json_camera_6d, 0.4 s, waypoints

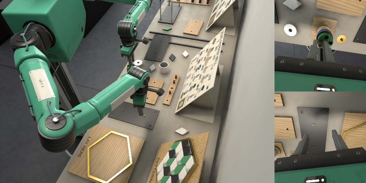R 24 74 1039, 9 63 77, -17 77 -62, 60. L -31 -166 1220, 10 63 77, -37 74 -56, 15. Base. Camera 975, -10 -64 -77
{"right": {"position": [0.024, 0.074, 1.039], "rotation": [0.981, 0.073, -0.180, -0.170, 0.770, -0.615], "gripper": 0.060}, "left": {"position": [-0.031, -0.166, 1.220], "rotation": [0.922, 0.230, -0.311, -0.373, 0.738, -0.562], "gripper": 0.015}, "base": [0.000, 0.000, 0.000]}

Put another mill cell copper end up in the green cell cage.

{"right": {"position": [0.024, 0.074, 1.039], "rotation": [0.981, 0.072, -0.181, -0.170, 0.770, -0.615], "gripper": 0.060}, "left": {"position": [-0.017, -0.171, 1.200], "rotation": [0.922, 0.230, -0.311, -0.373, 0.738, -0.562], "gripper": 0.030}, "base": [0.000, 0.000, 0.000]}
